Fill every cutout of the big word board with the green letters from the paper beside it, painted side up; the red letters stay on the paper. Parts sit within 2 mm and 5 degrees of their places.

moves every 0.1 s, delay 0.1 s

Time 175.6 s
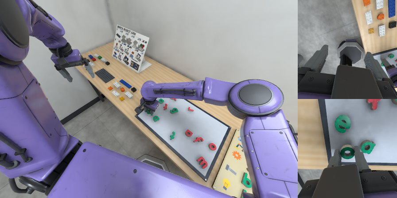C554 R510642323500600501585500448035e576552283 L422587344500600500596500527094e461505275

R573492466e567478473
R580495463e571482466
R582498461e572486460
R583499461e571490453
R583500460e569495446
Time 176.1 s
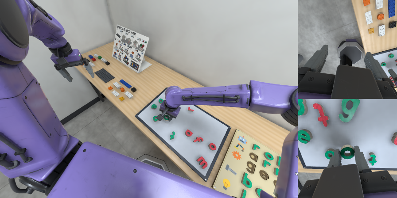C554 R542640309499600501585501448035e602546270 L422587344500600500596500527094e461505275

R583500460e566500439
R583501460e563505431
R584501460e558511424
R584501461e553518417
R583500461e546527411
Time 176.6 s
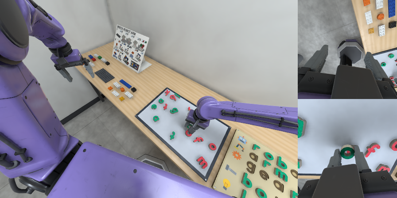C554 R571640295499600501585501448035e626547243 L422587344500600500596500527094e461505275

R583500460e538537404
R583501460e528550399
R582501460
R582502461
R581502461e487590413
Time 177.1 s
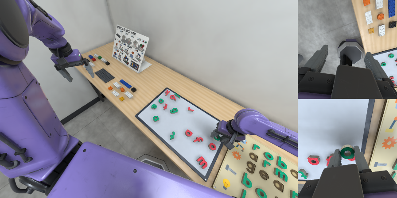C554 R602639280499600501585501447035e636568205 L422587344500600500596500527094e461505275

R581503460
R582503459
R584502458
R585502458e473538468
R585502459e479527478
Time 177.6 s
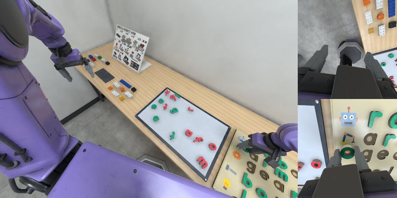C554 R633640266499600501585501448035e626594182 L422587344500600500596500527094e461505275

R585502459499500499500e484522487
R585502459e490515494
R584502460e495511500
R579504462e500507505
R571506466e503504509
